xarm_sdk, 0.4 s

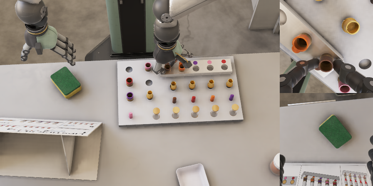R 451 -251 1076, 0 0 -100, 0 100 0, 126, tips 0 -75 145, 23 74 147, 0 74 147, -23 74 147. L 428 118 952, -4 4 -100, 65 -76 -6, 19, tips 0 19 145, 23 -87 141, 0 -18 147, -23 -89 140. Base. Camera 1197 31 2255, -46 0 -89, 3 100 -2
right.set_servo_cartesian([450.6, -251.0, 1075.9, 180.0, -0.1, -180.0])
right.set_gripper_position(850)
right.move_thumb(0.0, -75.3, 145.1)
right.move_index(23.0, 73.6, 146.7)
right.move_middle(0.0, 73.6, 146.7)
right.move_ring(-23.0, 73.6, 146.7)
left.set_servo_cartesian([428.2, 118.0, 951.5, -176.7, 0.1, 40.8])
left.set_gripper_position(125)
left.move_thumb(0.0, 18.6, 144.9)
left.move_index(23.0, -86.7, 141.1)
left.move_middle(0.0, -17.7, 146.8)
left.move_ring(-23.0, -89.2, 139.9)
base.move(0.0, 0.0, 0.0)

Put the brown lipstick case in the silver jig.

right.set_servo_cartesian([450.5, -250.9, 1076.0, 180.0, 0.0, -179.9])
left.set_servo_cartesian([426.6, 115.0, 968.0, -176.6, 0.1, 40.8])
left.set_gripper_position(167)
left.move_thumb(0.0, 23.6, 145.0)
left.move_index(23.0, -86.9, 141.0)
left.move_middle(0.0, -21.3, 146.7)
left.move_ring(-23.0, -89.5, 139.8)
